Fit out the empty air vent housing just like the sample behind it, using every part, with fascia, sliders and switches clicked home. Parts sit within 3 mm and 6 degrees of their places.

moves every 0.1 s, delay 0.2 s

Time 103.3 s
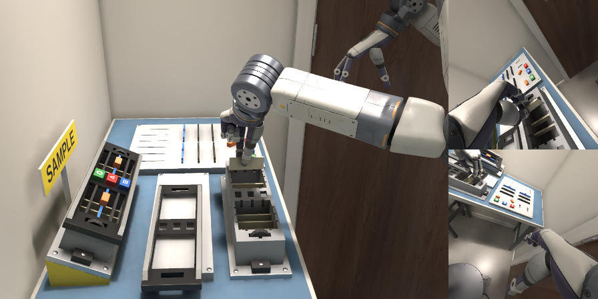C526 R591584516510598482403513521096t515488623i521606624m504606625r487607622l472604602e681576528 L512600443490599503507504400000t515459624i524446625m506446625r490457556l478458551e586558379

hold
L500500500500502503500
L501500500501505506500
L502501500500504506500
L501502500
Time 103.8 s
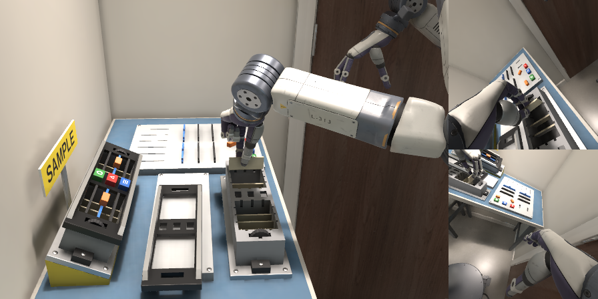C526 R591584516510598482403513521096t515488623i521606624m504606625r487607622l472604602e681576528 L512600443488599503505504400000t515459624i524446625m506446625r490457556l478458551e586558379

L500503500500500501500
L500503500
L501503500
L502502500
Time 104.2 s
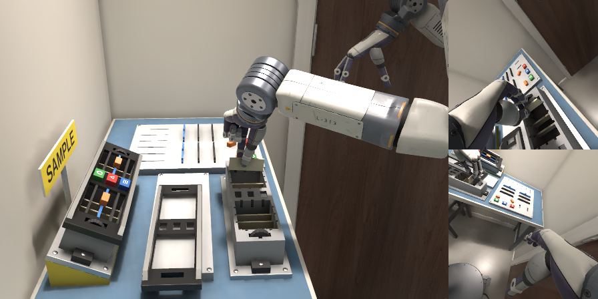C526 R591584516510598482403513521096t515488623i521606624m504606625r487607622l472604602e681576528 L512601444484599504502505400000t515459624i524446625m506446625r490457556l478458551e588558379

L501502500500500499500
L500502500500500497500
L498503500500500495500
L497503500500500494500
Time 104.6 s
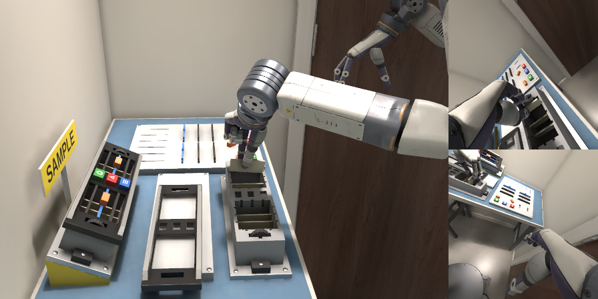C526 R591584516510598482403513521096t515488623i521606624m504606625r487607622l472604602e681576528 L513602444485599504502505400000t515459624i524446625m506446625r490457556l478458551e589558379

hold
hold
hold
hold
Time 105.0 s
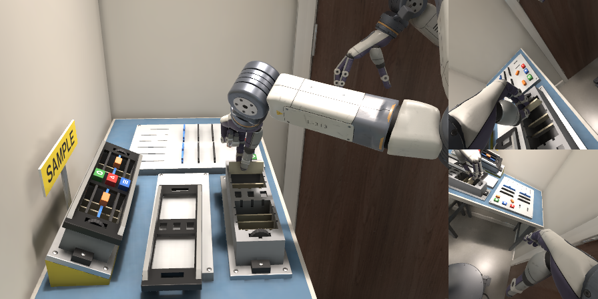C526 R591584516510598482403513521096t515488623i521606624m504606625r487607622l472604602e681576528 L512603444491599504503504400000t515459624i524446625m506446625r490457556l478458551e585558379

hold
L500504500
L500508500
L500510500
L500509500t501491497i499504499m500505498
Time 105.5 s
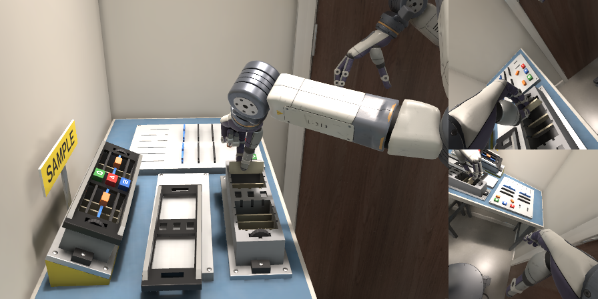C526 R591584516510598482403513521096t515488623i521606624m504606625r487607622l472604602e681576528 L512603444491599504503504400000t515459624i524446625m506446625r490457556l478458551e585558379

L500506500t500497499i500501499m500502499
L500503500t500501500i500499500m500499500
Lt500503500i500497500m500497500
Lt500504500i500496500m500496500
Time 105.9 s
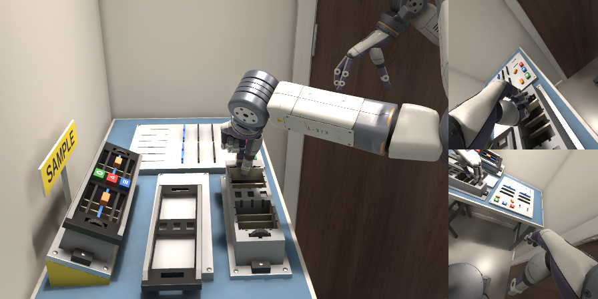C526 R591584516510598482403513521096t515488623i521606624m504606625r487607622l472604602e681576528 L512606444491599504503504400000t515460624i524445625m506446625r490457556l478458551e586559380

hold
Lt500503500i500499500m500498500r500501502l500501502
Lm500498500r500502504l500502504
hold
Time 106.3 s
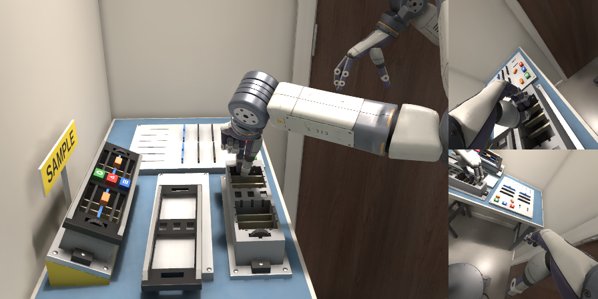C526 R591584516510598482403513521096t515488623i521606624m504606625r487607622l472604602e681576528 L512607444490599504503504400007t515464624i524441625m506442625r490457556l478458551e586559380

Lm500498500
Ll501500500
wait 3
L500490500m500498501
L500480502
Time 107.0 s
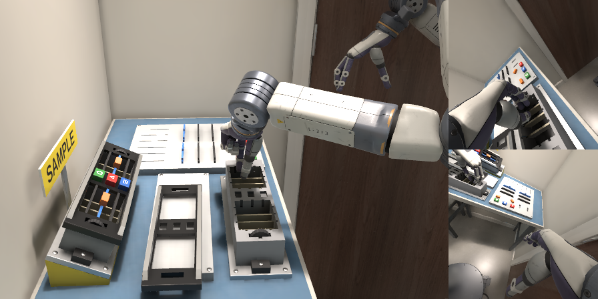C526 R591584516510598482403513521096t515488623i521606624m504606625r487607622l472604602e681576528 L512607444490599504503504400009t515465624i524442625m506441625r490459560l478460554e586559380

L498477506500497500500m500500501r500500502l500500502
L497481512501493499500i500499500m500501500r500501503l501501502
L495490519501488499500t500501500l501501503
L493497525500483499500r500501503l501501503
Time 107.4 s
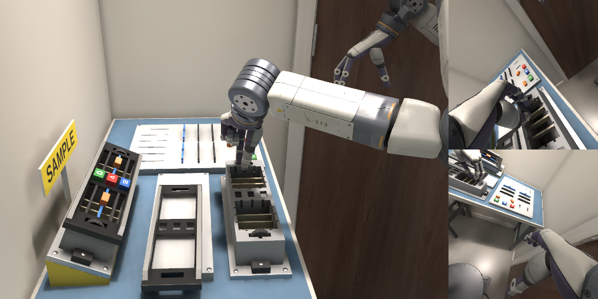C526 R591584516510598482403513521096t515488623i521606624m504606625r487607622l472604602e681576528 L512601444490599504504504400010t515465624i524442625m506439626r490459560l478460554e585558379

L492502528500481498500r500500502l500500502e502519523
L492503530501480499500r500500502l500500502
L493504530501480499500r500500502
L493504530500480499500
